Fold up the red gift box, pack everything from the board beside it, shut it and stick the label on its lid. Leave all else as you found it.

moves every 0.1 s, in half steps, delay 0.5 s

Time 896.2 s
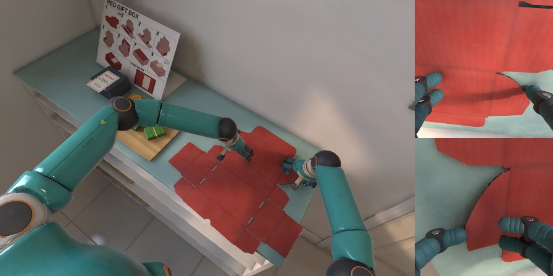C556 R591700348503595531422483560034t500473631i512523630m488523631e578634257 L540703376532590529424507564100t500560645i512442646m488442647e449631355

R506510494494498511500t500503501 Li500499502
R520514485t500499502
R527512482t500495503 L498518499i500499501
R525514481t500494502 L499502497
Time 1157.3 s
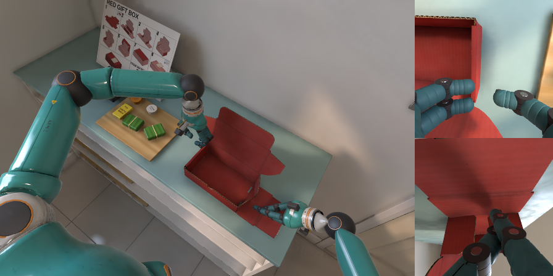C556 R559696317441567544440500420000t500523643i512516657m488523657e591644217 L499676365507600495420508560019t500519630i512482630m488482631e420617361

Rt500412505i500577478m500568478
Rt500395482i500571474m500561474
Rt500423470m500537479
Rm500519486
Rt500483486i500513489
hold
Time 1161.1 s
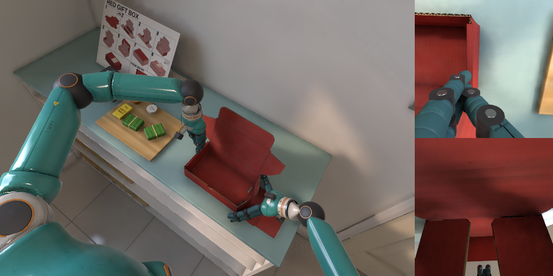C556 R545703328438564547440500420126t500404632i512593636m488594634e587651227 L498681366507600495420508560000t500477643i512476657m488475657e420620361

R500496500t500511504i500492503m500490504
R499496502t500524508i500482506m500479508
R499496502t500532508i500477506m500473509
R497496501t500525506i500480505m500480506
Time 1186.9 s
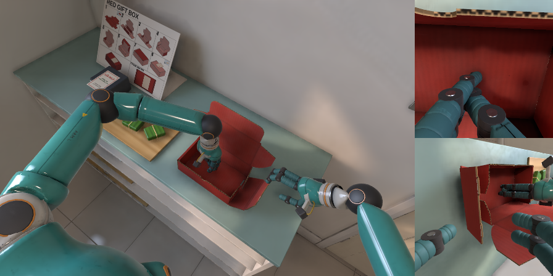C556 R561670321444572541442431543064t500459640i512540641m488540641e591625223 L512701355506600501419504559000t500479644i512490656m488479657e436630359

Rt500502497i500499499m500499499 Lt500484489
R501502503t500503498 Li500534486
Rt500502502i500497499m500498499 Lt500483488
Rt500500501i500500499m500501500 Lt500484489
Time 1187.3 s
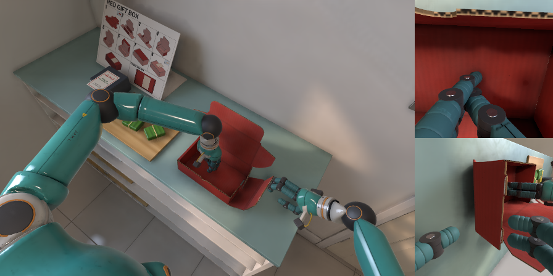C556 R563683321440563549445423532052t500464633i512533633m488533633e592634219 L512701355506600501419504559000t500479643i512490656m488479657e436630359

R501502503500500500500t500501500i500499500m500499500
R491506510502500501500t500501498i500501501m500501501 Lt500483488
R470516520504500501500 Lt500484489
R457522530506500500500 Li500535486
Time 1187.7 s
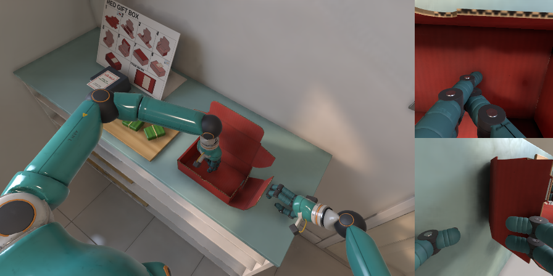C556 R564691321439562551446422531048t500466630i512531631m488531631e591639219 L512701355506600501419504559000t500479644i512490655m488479657e436630360

R455520534508500501500 Lt500483488
R455512534509498499500 Lt500484489
R453502533509500497500e495504522
R453492533512500496500e496496520 Lt500483488
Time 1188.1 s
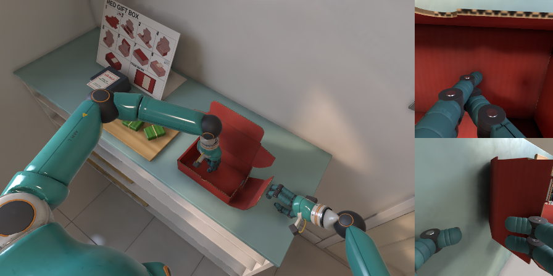C556 R563691321440561551446421531046t500467631i512530630m488530631e591639219 L512701355506600501419504559000t500479644i512490655m488479657e436630360

R455482534516500495500e496496518 Lt500484489
R455478534518500491500i500501500
R455478536519500487500 Lt500483488i500535485
R463488530514502482500 Lt500484489
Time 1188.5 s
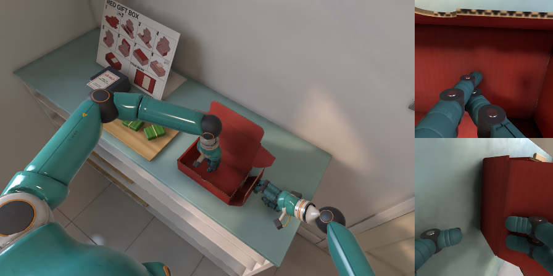C556 R553694327439558554446420526046t500468630i512531631m488531631e590644223 L512701355506600501419504559000t500479644i512490656m488479657e436630360

R477500520502506475500i500502501
R491504510493510470500i500502501 Lt500483488
R493506508491512470500e490398545 Lt500484489
R496508507493514470500
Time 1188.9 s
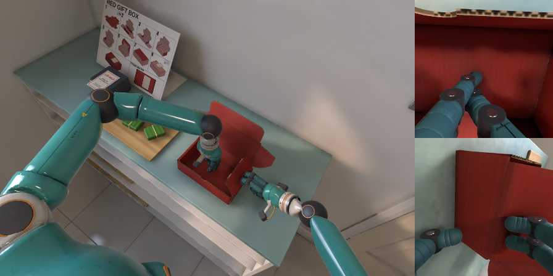C556 R543691334442554560442420516046t500468630i512530630m488531631e589643227 L512701355506600501419504559000t500479644i512490656m488479657e436630359

R496510507495514471500i500501501 Lt500483488
R496510507495514471500t500501500 Lt500484489
R497510510495514471500
R499508510495516469500e484504535 Lt500483488
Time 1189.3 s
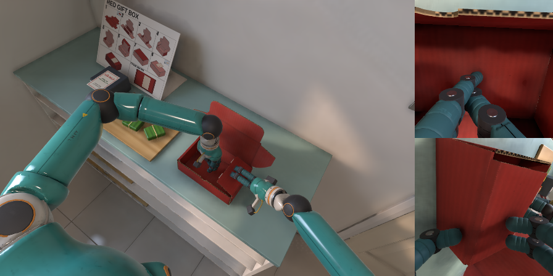C556 R538689338454561564430431516047t500467630i512531630m488531631e589631234 L513701355506600501419504559000t500479644i512491655m488479657e436630359

R499508510495518469500i500499501 Lt500484489
R501510511497518470500
R501514511497518470500i500498501 Lt500483488
R503514509497520472500t500500501i500499501m500499500 Lt500484489
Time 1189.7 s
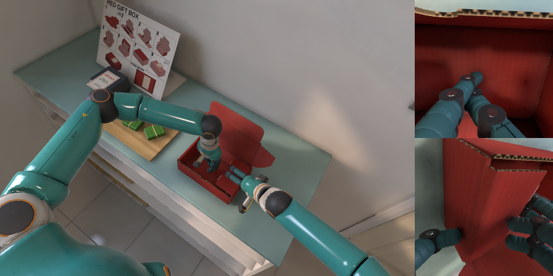C556 R537690339475571565418448525048t500467630i512532630m488531631e586620241 L513701355506600501419504559000t500479644i512490655m488479657e436630359

R503512509497520472500t500502500i500498499m500497499
R504510508497516476500t500503500i500497499 Lt500483488
R503508505500508487500m500497499 Lt500484489
Rt500503498i500497499
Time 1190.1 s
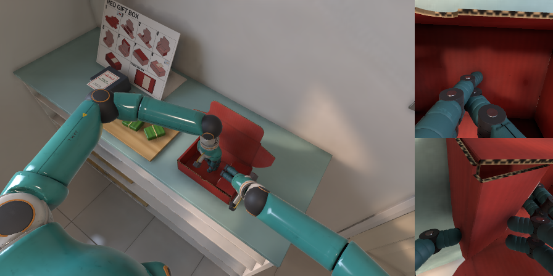C556 R537691340496576565413465535048t500467630i512533631m488531631e583620249 L513701355506600501419504559000t500479644i512490655m488479657e436630359

Rt500505498i500495499m500496499 Lt500483488i500535485
Rt500504499i500496500m500497500 Lt500484489
Rt500502500i500497500m500499500
Ri500499500 Lt500483488
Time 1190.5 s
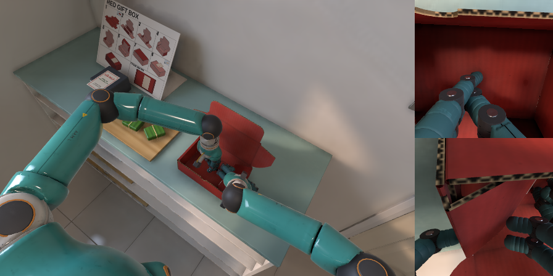C556 R538693341520575563413484547046t500467630i512531631m488530631e577622259 L513701355506600501419504559000t500479644i512490655m488479657e436630359

Rt500501500 Lt500484489
R503508505499502496500t500505499i500497499m500498499
R507518504502508488500t500508498i500494499m500496499 Lt500483488
R511524504501510485500t500509498i500493499m500494499 Lt500484489
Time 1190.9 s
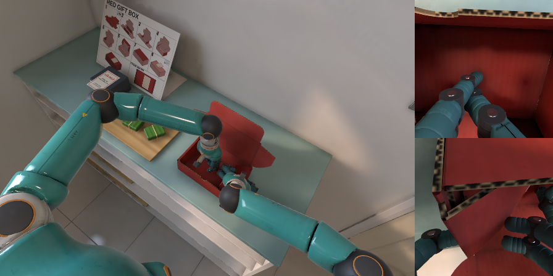C556 R538694341524574562414487549041t500469629i512529630m488526630e576622259 L513701355506600501419504559000t500479644i512491655m488479657e436630359

R510522501497510489500t500508498i500493499m500495499
R509516499495510490500t500507499i500494499m500495499 Lt500483488
R509514497494510492500t500507499i500494499m500495499 Lt500484489
R509514497496508494500t500506499i500494499m500495499
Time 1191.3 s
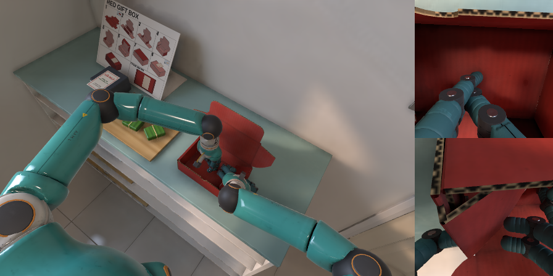C556 R539694341527574562414489550039t500471629i512528630m488525629e576622260 L513701355506600501419504559000t500479644i512491655m488479657e436630359

R509514497496506494500t500506498i500493498m500495499 Lt500483488
R509514499496506494500t500506498i500491498m500495499 Lt500484489
R509514499495506496500t500506499i500490498m500495499
R507512498497504497500t500507499i500490498m500495499 Lt500483488
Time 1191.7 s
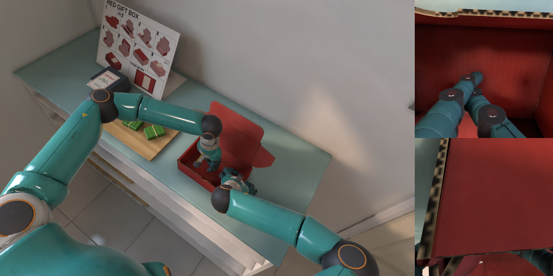C556 R541698341537572559417497556025t500478627i512522629m488519628e573625264 L513701355506600501419504559000t500479644i512491655m488479657e436630359

R506510500t500507498i500490497m500494498 Lt500484489
Rt500508498i500490497m500492498
Rt500508497i500489496m500491496 Lt500483488
Rt500509497i500489496m500490496 Lt500484489
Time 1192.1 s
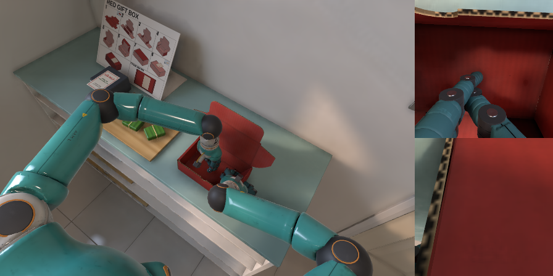C556 R542699340542572555420501560017t500483626i512519629m488514628e571626266 L513701355506600501419504559000t500479644i512490655m488479657e436630359

Rt500510496i500488495m500490495
Rm500489495 Lt500483488
R506510502498502499500 Lt500484489
Rt500511496i500487494m500488494
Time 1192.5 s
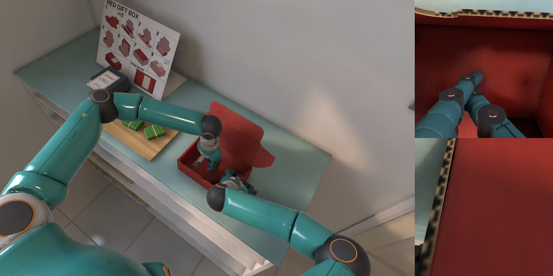C556 R542699339543572555420502560014t500485627i512517629m488513628e571626266 L513701355506600501419504559000t500479644i512491655m488479657e436630359

Lt500483488
Rt500512495i500487493m500487492 Lt500484489
hold
Rt500513495i500486493m500486492 Lt500483488
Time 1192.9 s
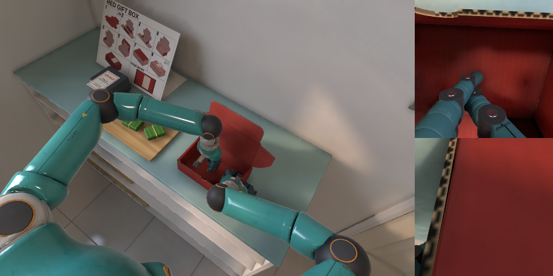C556 R542699339543572555420502560012t500485627i512516630m488513628e571626266 L513701355506600501419504559000t500479644i512491655m488479657e436630359

Lt500484489
R503508503498502499500t500514494i500486492m500485490
R503508503497504497500 Lt500483488
R503510505496506494500e486498517 Lt500484489
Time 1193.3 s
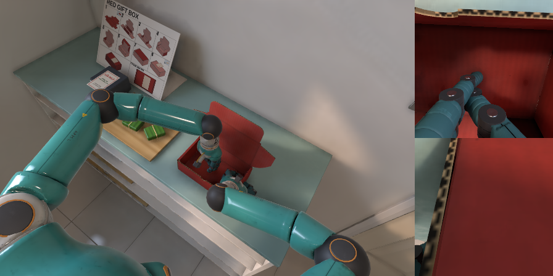C556 R542699339544572554421503561011t500486627i512515630m488512629e570626267 L513701355506600501419504559000t500479644i512491655m488479657e436630359

R503510505496508494500
R501510504496508494500 Lt500483488
R501510504495506496500m500485490 Lt500484489
R501508504497504497500
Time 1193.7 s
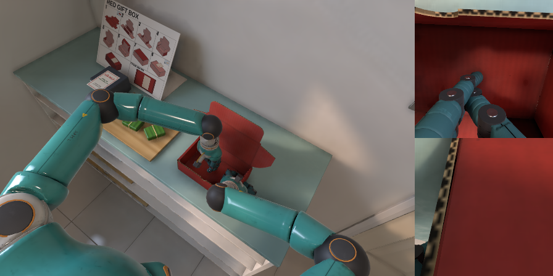C556 R542699339544572553421503561009t500487627i512514630m488512629e570626267 L513701355506600501419504559000t500479644i512491655m488479657e436630359

R501508504 Lt500483488
Lt500484489
hold
Lt500483488i499534485
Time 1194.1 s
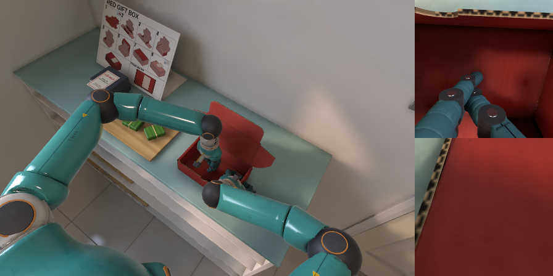C556 R543700339549571550424508564008t500487627i512513629m488511628e568626270 L513701355506600501419504559000t500479644i512491655m488479657e436630360

R501508504498502499500 Lt500484489
R501510504t500513495m500485489
Lt500483488i499534485
R501510503498502499500 Lt500484489i499534485
Li499534485
Lt500483488i499534485
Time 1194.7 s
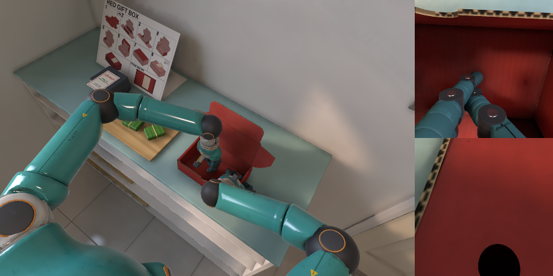C556 R543700339551571548425509565007t500487627i512512629m488511628e567626271 L513701355506600501419504559000t500479644i512491655m488479657e436630360

Lt500484489i499534485
Li499534485
Lt500483488i499534485
L492518506t500484489
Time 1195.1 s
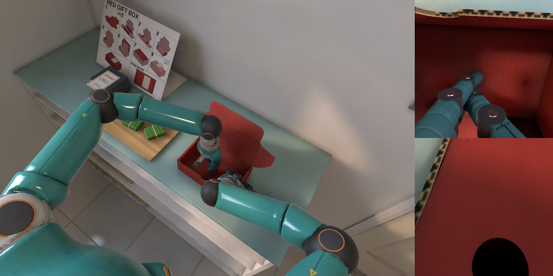C556 R543700339551571548425510566007t500487627i512511629m488511628e566626271 L513701355506600501419504559000t500479644i512491655m488479657e436630359

L492504506i499535485e500490500
Rt500512496i500489494m500484488 L492482506t500483488i499535485
R501510503 L497450503t500484489i500519494
L504428501503508499500i500505499
L510428501503522499500t500483488i500501500
L516442501501536498500t500485490i500503500
L520464498501542498500i500504499
L521478499501544496500i500505499
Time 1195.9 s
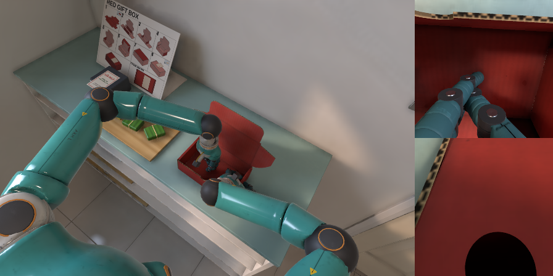C556 R543700339551571547425510566007t500487627i512511629m488510627e566626271 L511699356505600502419503559000t500479643i512492655m488479657e435629360

L521482499501544496500e512490496
L520482498501544496500i500508499
L518482497501544496500
L518482497501544498500
